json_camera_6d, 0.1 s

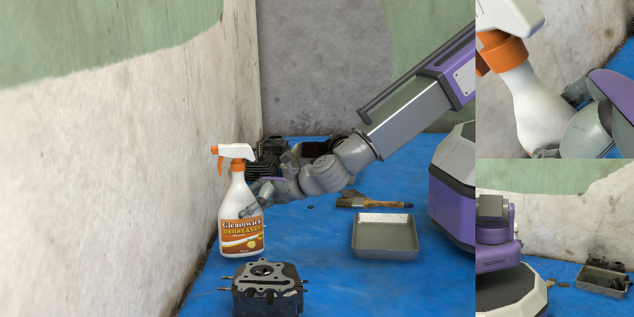R 6 115 1267, -80 60 -1, -21 -26 94, 49, tips 14 15 122, 20 77 123, 4 79 123, -12 79 120, -28 76 107. Camera 591, -7 -96 -28
{"arm": {"position": [0.006, 0.115, 1.267], "rotation": [-0.567, -0.754, -0.332, -0.209, -0.258, 0.943], "gripper": 0.049, "thumb": [0.014, 0.015, 0.122], "index": [0.020, 0.077, 0.123], "middle": [0.004, 0.079, 0.123], "ring": [-0.012, 0.079, 0.120], "little": [-0.028, 0.076, 0.107]}}

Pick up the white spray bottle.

{"arm": {"position": [0.006, 0.113, 1.268], "rotation": [-0.538, -0.731, -0.420, -0.383, -0.232, 0.894], "gripper": 0.034, "thumb": [0.016, 0.044, 0.113], "index": [0.020, 0.060, 0.121], "middle": [0.005, 0.067, 0.120], "ring": [-0.012, 0.075, 0.119], "little": [-0.027, 0.073, 0.107]}}
